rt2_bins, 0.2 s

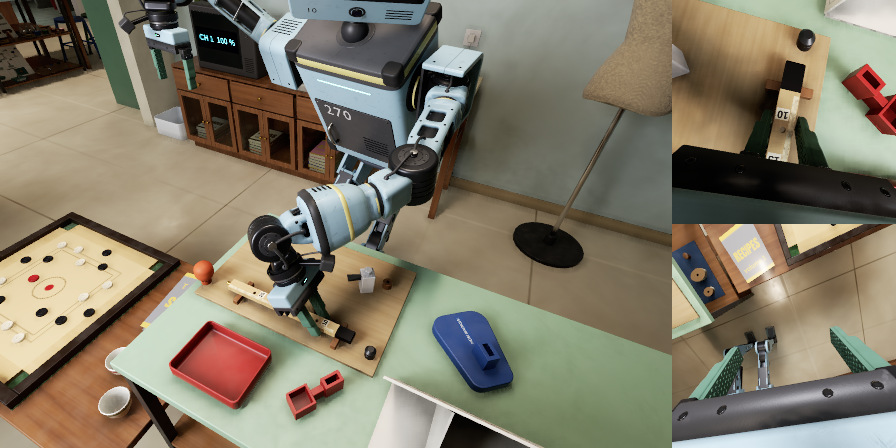R 436 -345 314, 0 0 -100, 0 -100 0, 110. L 652 280 27, -7 49 -87, 99 15 0, 30. Base. Camera 1004 532 638, -65 -42 -63, -57 82 4

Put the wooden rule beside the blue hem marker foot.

0 128 128 128 128 128 128 0 128 128 128 128 128 128 255 128 128 128
